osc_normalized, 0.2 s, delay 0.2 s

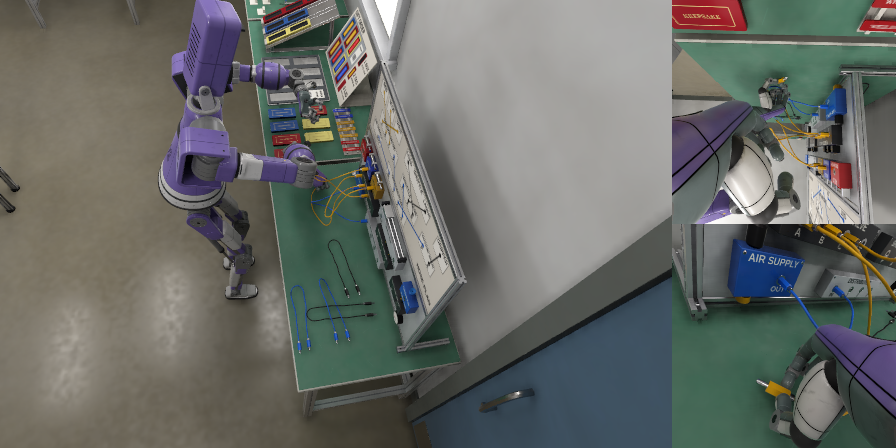R 429 -2 17, 17 12 -98, 64 -77 2, 1, tips 18 34 106, 19 56 108, 6 45 63, -10 43 57. L 458 218 233, 51 -76 39, 32 59 74, 7, tips 18 -32 106, 18 -63 108, 6 -43 74, -10 -40 66. Base. Camera 152 -1111 1576, 17 50 -85, 98 -19 8

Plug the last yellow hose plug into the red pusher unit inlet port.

[-0.135, 0.043, 0.010, 0.014, 0.002, 0.011, 1.00, 0.000, 0.000, 0.000, 0.000, 0.000, 0.000, 0.000, 0.000, 0.000, 0.000, 0.000, 0.000, 0.000, 0.000, 0.000, 0.000, 0.000, 0.000, 0.86, 0.000, 0.000, 0.000, 0.000, 0.000, 0.000, 0.000, 0.000, 0.000, 0.000, 0.000, 0.000, 0.000, 0.000, 0.000]
